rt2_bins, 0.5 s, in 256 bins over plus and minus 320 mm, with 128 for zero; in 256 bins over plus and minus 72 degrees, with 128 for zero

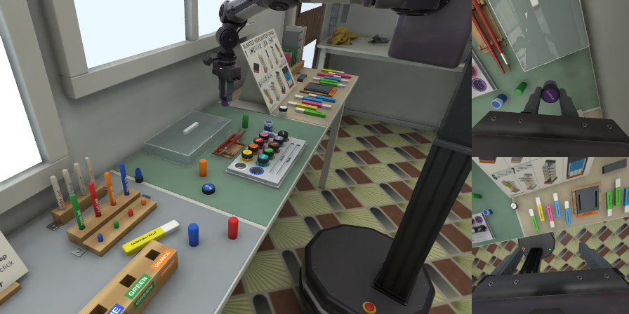R 405 -180 358, 0 0 -100, 11 -99 0, 110. L 618 220 106, 0 0 -100, 98 -20 0, 34. Base. Camera -118 1073 529, 53 -67 -52, -77 -64 4

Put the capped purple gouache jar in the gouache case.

0 128 128 128 128 128 128 0 84 130 130 128 128 110 188 128 128 128
